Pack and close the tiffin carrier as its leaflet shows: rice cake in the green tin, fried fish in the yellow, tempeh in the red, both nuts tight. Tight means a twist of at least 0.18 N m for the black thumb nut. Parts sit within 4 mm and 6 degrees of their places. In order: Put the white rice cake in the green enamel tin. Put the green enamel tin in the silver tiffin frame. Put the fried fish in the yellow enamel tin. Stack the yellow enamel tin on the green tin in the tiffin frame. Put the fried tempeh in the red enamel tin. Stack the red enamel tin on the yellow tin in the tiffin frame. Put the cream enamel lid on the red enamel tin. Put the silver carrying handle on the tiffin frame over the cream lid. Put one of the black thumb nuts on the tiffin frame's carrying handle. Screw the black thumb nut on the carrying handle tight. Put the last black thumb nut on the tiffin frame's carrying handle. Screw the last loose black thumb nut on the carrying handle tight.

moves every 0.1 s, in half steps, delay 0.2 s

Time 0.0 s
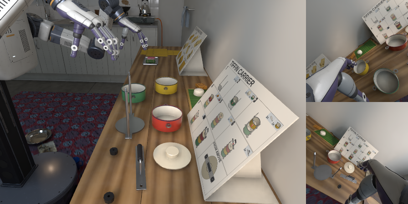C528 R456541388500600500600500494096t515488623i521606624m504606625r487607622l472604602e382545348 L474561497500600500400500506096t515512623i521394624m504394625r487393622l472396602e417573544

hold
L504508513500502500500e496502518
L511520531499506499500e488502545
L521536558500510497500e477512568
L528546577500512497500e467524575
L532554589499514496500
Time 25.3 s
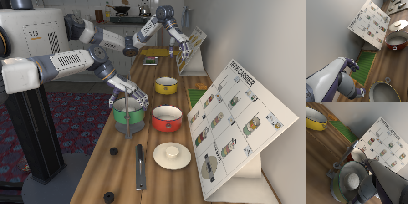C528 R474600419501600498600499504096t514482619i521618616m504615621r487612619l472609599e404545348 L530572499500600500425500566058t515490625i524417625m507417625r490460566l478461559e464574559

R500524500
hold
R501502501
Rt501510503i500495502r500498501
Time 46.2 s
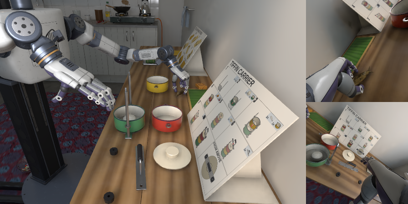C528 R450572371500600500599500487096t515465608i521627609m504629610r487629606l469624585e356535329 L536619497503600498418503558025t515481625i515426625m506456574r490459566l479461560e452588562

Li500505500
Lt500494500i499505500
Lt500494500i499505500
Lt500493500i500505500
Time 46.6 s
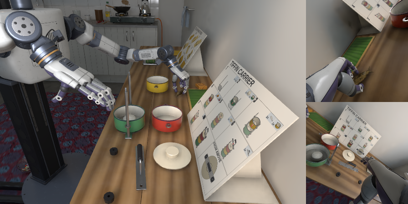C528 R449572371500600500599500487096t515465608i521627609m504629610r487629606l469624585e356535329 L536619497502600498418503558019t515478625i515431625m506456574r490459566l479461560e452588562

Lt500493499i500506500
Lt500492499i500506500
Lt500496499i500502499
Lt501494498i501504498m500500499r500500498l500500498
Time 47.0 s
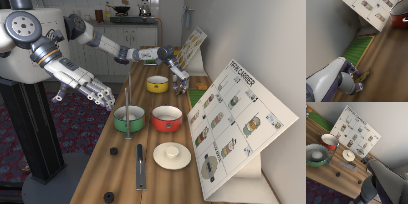C528 R449572371500600500599500487096t515465608i521627609m504629610r487629606l469624585e356535329 L536619497502600498418503558013t515474625i515436626m506456574r490459566l479461560e452588562

Lm500500497r500500497
Ll501500497
Lm500500497r499500497
hold
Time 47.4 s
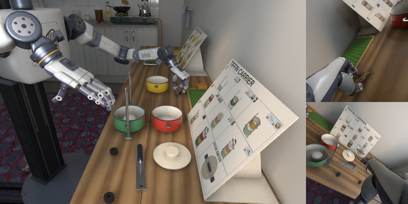C528 R450572371500600500599500487096t515465608i521627609m504629610r487629606l469624585e356535329 L536619497502600498418503558012t515474624i516437625m506456572r491459564l479461558e452588562

Lm500500498l500499499
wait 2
L500474500500496500500
L496442501500490500500
L480408511500478500500
L456400524500468500500
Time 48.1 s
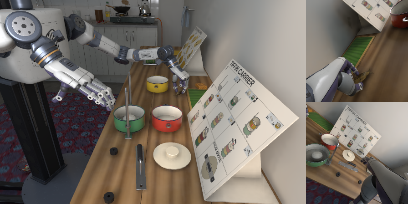C528 R450572371500600500599500487096t515465608i521627609m504629610r487629606l469624585e356535329 L536618497502600498418503557012t515473624i516437625m506456569r490459562l479460556e452588562

L429412539500462500500
L408436549500462500500
L394466557500462500500
L392490559501462501500
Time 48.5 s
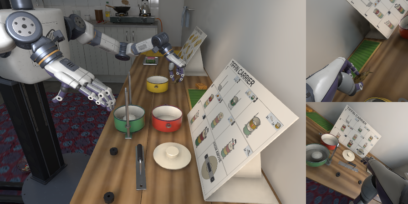C528 R450572371500600500599500487096t515465608i521627609m504629610r487629606l469624585e356535329 L531603499503600498410504544012t515473624i516436625m506456569r490459562l479460556e451582568

L409512550501468501500
L435522536501476501500
L464522521500486503500
L486514508500492503500
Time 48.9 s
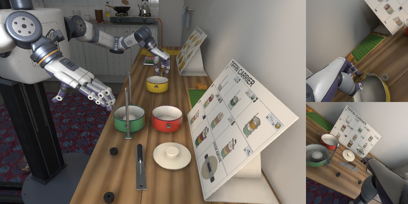C528 R450572371500600500599500487096t515465608i521627609m504629610r487629606l469624585e356535329 L512597510504600499402504521012t515473624i516436625m506456569r490459562l479460556e439576582

hold
L500504497
hold
L500502500
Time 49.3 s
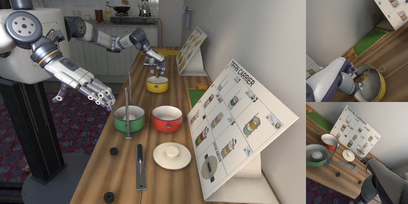C528 R450572371500600500599500487096t515465608i521627609m504629610r487629606l469624585e356535329 L506600514503600499401504512012t515473624i516436625m506456569r490459562l479460556e435576584

hold
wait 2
L500524500500502500500
L500548500
L500566500
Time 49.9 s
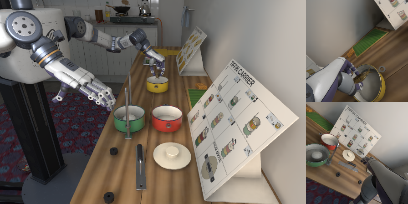C528 R450572371500600500599500487096t515465608i521627609m504629610r487629606l469624585e356535329 L506601514503600499401503512012t515473624i516436625m506456569r490459562l479460556e435576584

L503566500
L503556500
L501540501
L499524501
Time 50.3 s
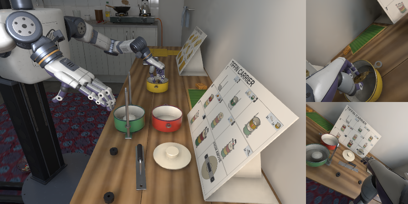C528 R450572371500600500599500487096t515465608i521627609m504629610r487629606l469624585e356535329 L506612514503600499401503513012t515473624i516436625m506456569r490459562l479460556e432580584

hold
L500504500
hold
hold
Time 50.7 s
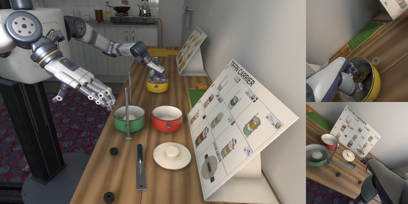C528 R450572371500600500599500487096t515465608i521627609m504629610r487629606l469624585e356535329 L506617514503600499401503513012t515473624i516436625m506456569r490459562l479460556e430583583

hold
L497500500500504500500
L496500499500506500500
hold
hold
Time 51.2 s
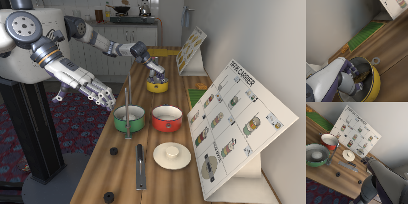C528 R450572371500600500599500487096t515465608i521627609m504629610r487629606l469624585e356535329 L506617514503600499401503513012t515473624i516436625m506456569r490459562l479460556e430583583

hold
Lt500496500
Lt500499500i500501500
Lt500501500i500499500
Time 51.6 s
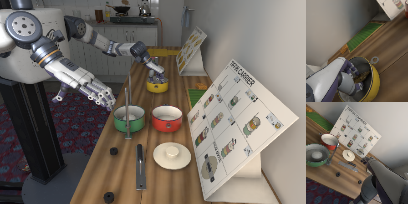C528 R450572371500600500599500487096t515465608i521627609m504629610r487629606l469624585e356535329 L505617513503600499401503515012t515473624i516436625m506456569r490459562l479460556e429582584

Lt500503500i500497500
Lt500505500i500495500
Lt500509500i500489500m500500502r500500502l500500502
Lt500506500
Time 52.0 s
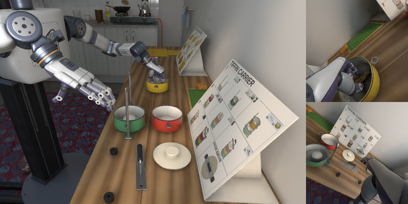C528 R450572371500600500599500487096t515465608i521627609m504629610r487629606l469624585e356535329 L505617513503600499401503515014t515475624i516435625m506456569r490459562l479460556e429582584

Lt500504500m500500502r500500502l500501502
Li499498500m500500503r500500502l500500501
Ll501500501
Lm500500502r500500502l501500501
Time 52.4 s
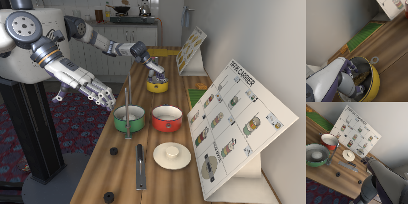C528 R450572371500600500599500487096t515465608i521627609m504629610r487629606l469624585e356535329 L505617513503600499401503515026t515482624i516425625m506456571r490459563l478460558e429582584

hold
L500496500
L500480500
L500460500
L499438499
L499430499
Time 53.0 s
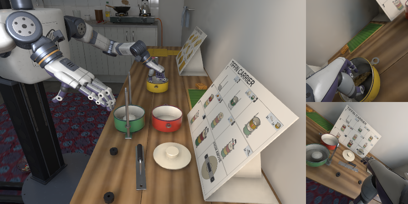C528 R450572371500600500599500487096t515465608i521627609m504629610r487629606l469624585e356535329 L505615513503600499401503515028t515483625i515424625m506456574r490459566l479461559e430582584

L497436497500498503500
L494456497501494507500
L494474497
L497490497501496504500
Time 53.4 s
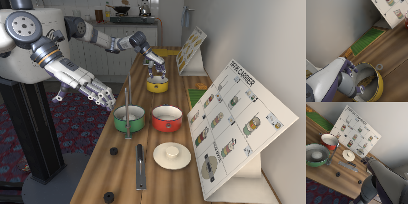C528 R450572371500600500599500487096t515465608i521627609m504629610r487629606l469624585e356535329 L505603513502600499401502515028t515483625i515424625m506456574r490459566l479461559e434577584

hold
hold
L500500500
hold
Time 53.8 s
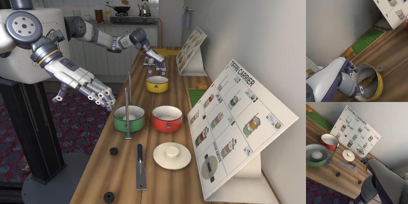C528 R450572371500600500599500487096t515465608i521627609m504629610r487629606l469624585e356535329 L504601513500600500401500512028t515483625i515424625m506456574r490459566l479461559e436576583

hold
Lt500502500i500497500m500500501
Lt500514501i501483499m499497511r500500503l500501501
Lt500533497i501468494m498473535r499491529l500500517
Lt500544487i505460487m498436538r496456548l497481540
Lt500537483i503467485m499423519r496422535l492439538
Lt498521486i504482490m500446499r499422506l488418506
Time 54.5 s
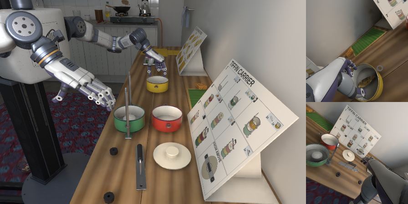C528 R450572371500600500599500487096t515465608i521627609m504629610r487629606l469624585e356535329 L504601513500600500401500512043t515492625i515412625m505455582r490460569l479462561e437576583

Lt500507493i503491493l493441486
Lt501503496m500490495r501483491l500477484
Lt501501498r500495497l502494494
L500512500t500499500i500500501m500498500r500499500l501495494
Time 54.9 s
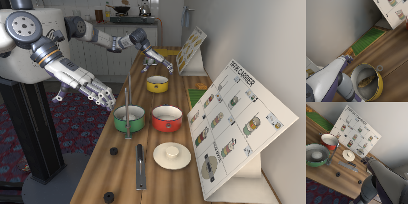C528 R450572371500600500599500487096t515465608i521627609m504629610r487629606l469624585e356535329 L504601513500600500401500512096t514535608i520373609m504375611r487374608l468383593e437576583

L501532501500498500500t500499501r500501501
L501548501
L501552501
L500542500
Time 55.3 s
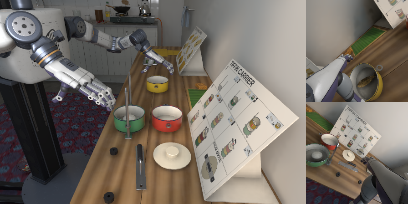C528 R450572371500600500599500487096t515465608i521627609m504629610r487629606l469624585e356535329 L504603513500600500401500512096t515535607i521371608m504371609r487370605l470378587e436577583

hold
hold
L500500500
hold
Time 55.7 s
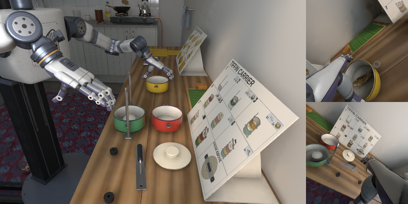C528 R450572371500600500599500487096t515465608i521627609m504629610r487629606l469624585e356535329 L504611513500600500401500511096t515535608i521371609m504371610r487371606l470378587e433580583

Lt500497503i500506505m500505504r500505504l501505506
Lt500495505
Lt500495504i500507505m500505504r500504504l501505505
Lt500496503i500507505m500505504r500504504l500505505
Li500506504m500505504r500504504l500505504
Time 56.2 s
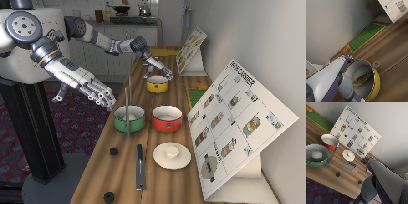C528 R450572371500600500599500487096t515465608i521627609m504629610r487629606l469624585e356535329 L504611513500600500401500511096t515531611i521377613m504376613r487375609l472384593e433580583

Lt500498502i500505504m500505504r500506504l500505504
Lt500497502i500500499m500505504r500506504l500504503
Lt500496502i500499499m500505503r500506504l500504503
Lt500496502m500505503r500505503l500506504
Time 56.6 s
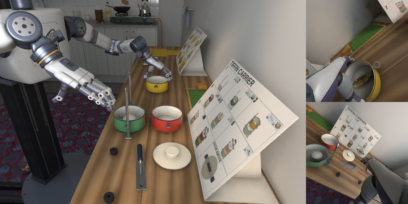C528 R450572371500600500599500487096t515465608i521627609m504629610r487629606l469624585e356535329 L504611513500600500401500511096t515528614i521382617m504381618r487380614l472389598e433580583

Lt500495503m500505503r500505503l500506504
Lt500495503m500500499r500505503
Lt500497501i500502501m500502500r500502501l500496497
Lt501493502i500505502m500504500
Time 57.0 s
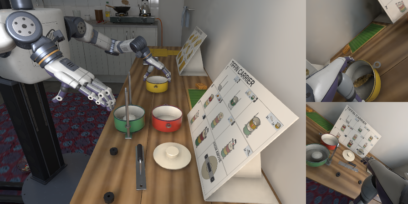C528 R450572371500600500599500487096t515465608i521627609m504629610r487629606l469624585e356535329 L504611513500600500401500511096t515523617i521381616m504385621r488388619l472397603e433580583

Lt501488504i500507503m500506502r500502501
Lt500489504m500507502r500503501
Lt499489503i499507503m500508502r500504501
Lt499490503
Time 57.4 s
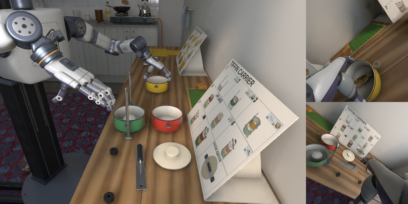C528 R450572371500600500599500487096t515465608i521627609m504629610r487629606l469624585e356535329 L504611513500600500401500511096t516519619i521383617m504385621r487388619l472395602e433580583

Lr501503501
Lt498491503m501509502
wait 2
L500474497
L499446493
L495414477500498500500
L488400459
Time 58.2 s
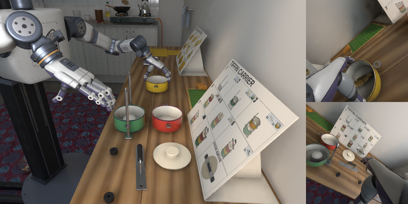C528 R450572371500600500599500487096t515465608i521627609m504629610r487629606l469624585e356535329 L504608513500600500401500511096t515519619i521384617m504386621r487389619l472395602e434580583

L481398440500496500500
L476404428e588498430
L472414418500496500500e595482423
L471418414500496500500t498491503r501503501e598460423
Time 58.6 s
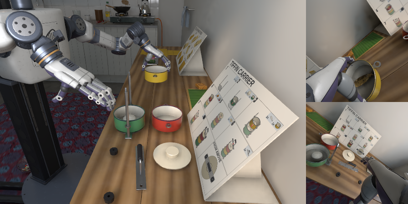C528 R450572371500600500599500487096t515465608i521627609m504629610r487629606l469624585e356535329 L502591505500600500400500509096t515520619i521384617m504386621r487389619l472395602e444578578

L472424412500496500500e594446421
L474430414e584432426
L475434412500498500500e575404434
L472436409500496500500e570382437
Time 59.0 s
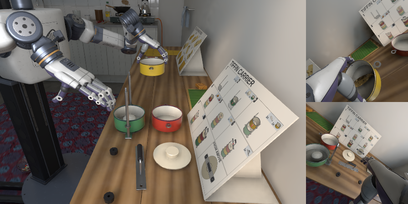C528 R450572371500600500599500487096t515465608i521627609m504629610r487629606l469624585e356535329 L496576488500600500400500507096t515520619i521384617m504386621r487390620l472395602e462572563

L471438408e560374433
L470440404499496501500e549378421
Re497494500 L468442399e539388411
L468446397499496499500t498491502m500508502e529400401
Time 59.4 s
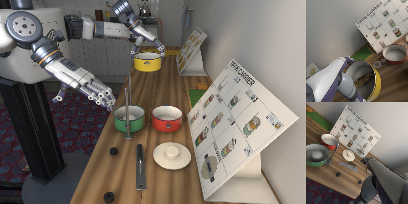C528 R450572371500600500599500487096t515465608i521627609m504629610r487629606l469624585e356535329 L491565471500600500400500505096t515520619i521384618m504386621r487390620l472395602e475552550

L467452392499496499500e518406395
L467452392e505400397
L465458391500498500500e494396400
L465466391500496500500e482394402
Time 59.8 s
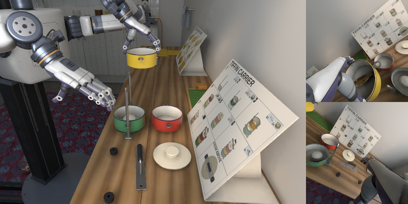C528 R450572371500600500599500487096t515465608i521627609m504629610r487629606l469624585e356535329 L486556454500600500400500502096t515519619i521384617m504386621r487390620l472395602e481533531

L463486391e471404402
L463506391497496500500e463414405
L468540411e468442419
L481572438499496499500e485484436
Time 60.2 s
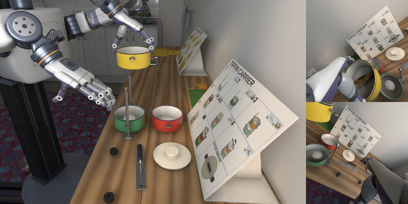C528 R450572371500600500599500487096t515465608i521627609m504629610r487629606l469624585e355535329 L478550431500600500400500500096t515519619i521384617m504386621r487390620l472395601e478513512

L490586470t497493502i499507503m501509502r501504501e502520462
L497578491e509534480
L500548500
L499522501
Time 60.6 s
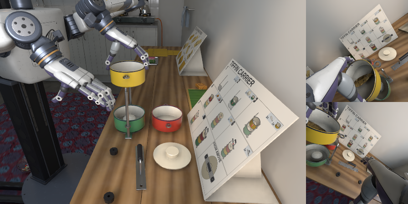C528 R450572371500600500599500487096t515465608i521627609m504629610r487629606l469624585e355535329 L474563420500600500400500497096t515519619i521384617m504386621r487390620l472394601e474508499

hold
L497500500
L500500500
hold
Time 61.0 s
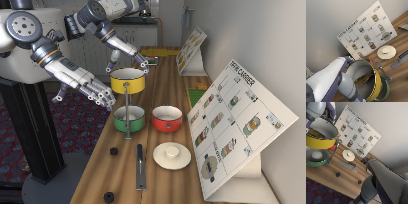C528 R450572371500600500599500487096t515465608i521627609m504629610r487629606l469624585e355535329 L474568420500600500400500498096t515519619i521384617m504386621r487390620l472394601e475511498

hold
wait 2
L499502501
L499506501500504500500
L499510501
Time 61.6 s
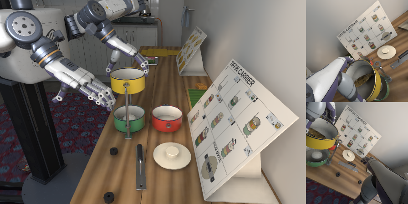C528 R450572371500600500599500487096t515465608i521627609m504629610r487629606l469624585e355535329 L474568420500600500400500498096t515519619i521384617m504386621r487390620l472394601e476511498

L500512500
L500512500
L500512500
L499512501
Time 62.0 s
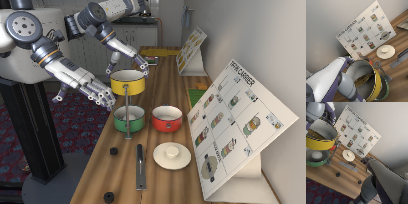C528 R450572371500600500599500487096t515465608i521627609m504629610r487629606l469624585e355535329 L474569420500600500400500499096t515519619i521384617m504386621r487390620l472394601e476512499

L499512501
L499512501
L500510500
L499510499
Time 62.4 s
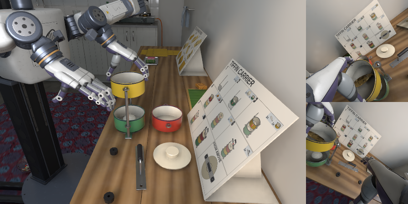C528 R450572371500600500599500487096t515465608i521627609m504629610r487629606l469624585e355535329 L474572420500600500400500499096t515519619i521384618m504386621r487390620l472394601e476514498

L499510499t499492502i499507503m501510503l500499499
L499508501
hold
hold
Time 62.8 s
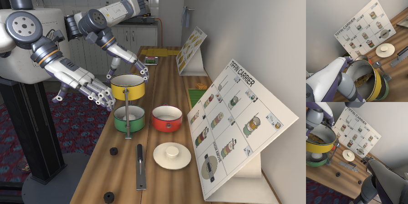C528 R450572371500600500599500487096t515465608i521627609m504629610r487629606l469624585e355535329 L474574420500600500400500499096t515519619i521384618m504386621r487390620l472394601e477515498

hold
L500502500
L500520500
L500540500
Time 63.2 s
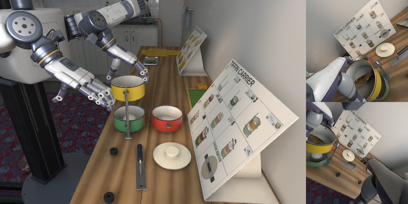C528 R450572371500600500599500487096t515465608i521627609m504629610r487629606l469624585e355535329 L474575421500600500400500499096t516519619i521384618m504386622r487390620l473396602e477515498

L499560499e506526492
L499566499499502501500e506528492
L500566500
L500560500
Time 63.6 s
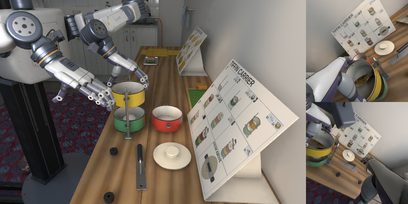C528 R450572371500600500599500487096t515465608i521627609m504629610r487629606l469624585e355535329 L474583420500600500400500499096t516519619i521384618m504386622r487390620l473396602e478518497

L501548499
L501534499t497492502r502504501
L501516499
hold
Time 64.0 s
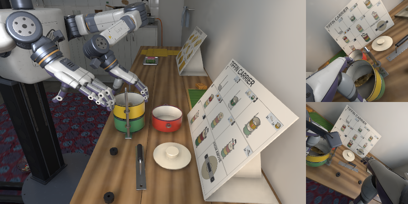C528 R450572371500600500599500487096t515465608i521627609m504629610r487629606l469624585e355535329 L474594420499600499400499500096t516519619i521384618m504386622r487390620l473396602e479524496

hold
L499502499
hold
hold
hold
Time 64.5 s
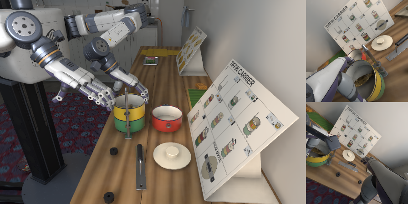C528 R450572371500600500599500487096t515465608i521627609m504629610r487629606l469624585e355535329 L474596420500600499400500500096t515519619i521384618m504386622r488390620l473395602e479526495

L500502500t498496501i499504502m500505501r501502501l500498499
L500502500501500501500t501500500i500500501m500500501r500500501l500500501
Lt499502499i500498499m500498499r500498499l500499499
Lt502504498i500497497m500496497r500497498l500497498
L501502501t501509495i499494494m500491492r500485490l500486489
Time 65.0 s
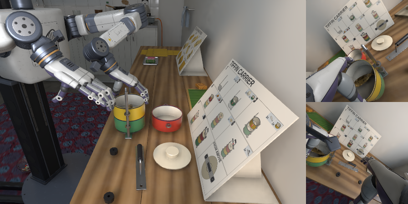C528 R450572371500600500599500487096t515465608i521627609m504629610r487629606l469624585e355535329 L474596420500600500400500500096t516520619i522382617m504384622r488389620l473395602e479526495

Lt499514488i499489490m500488489r500483487l498484486
Lt496510491i500492493r500488490
Lt499503496i500497498l498494494
Lt500500499l499497497
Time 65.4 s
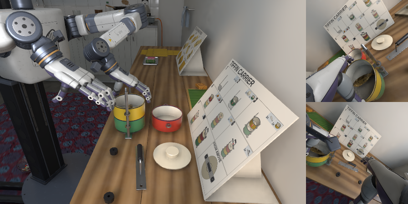C528 R450572371500600500599500487096t515465608i521627609m504629610r487629606l469624585e355535329 L474596420499600500400499500096t516533610i521373609m504374612r487374609l471380590e479526495

Lt501500500
hold
L500498500
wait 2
L500486500
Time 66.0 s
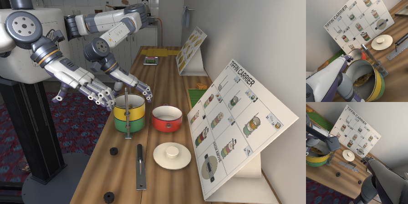C528 R450572371500600500599500487096t515465608i521627609m504629610r487629606l469624585e355535329 L474596420499600500400499500096t515534608i521372609m504371610r487371606l470376585e479526495

L503460500
L506428503e494458514
L508400506e493442524
L517386517497498500500e493438538
